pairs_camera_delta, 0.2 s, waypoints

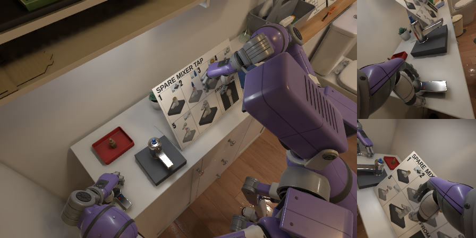R 136 -111 819, 1 58 82, -95 -25 20, 38, tips 15 20 125, 24 73 125, 6 73 126, -10 41 66. L -228 269 800, 2 58 82, -21 80 -56, 58, tips 15 -11 124, 24 -83 125, 6 -83 125, -10 -41 66. Camera 825, -2 -57 -82

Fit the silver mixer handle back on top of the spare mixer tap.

R: position x=+0 y=+0 z=+0 rotation rx=+0.0 ry=+0.3 rz=+0.2 grip=+1 thumb thumb_x=+0 thumb_y=+0 thumb_z=-1 middle middle_x=+1 middle_y=+1 middle_z=-1 ring ring_x=+0 ring_y=+0 ring_z=-1 | L: position x=+0 y=+1 z=+1 rotation rx=+0.0 ry=-0.1 rz=+0.0 grip=-12 thumb thumb_x=+0 thumb_y=-9 thumb_z=+0 index index_x=+0 index_y=+9 index_z=+0 middle middle_x=+0 middle_y=+8 middle_z=+0 ring ring_x=+0 ring_y=+0 ring_z=-1
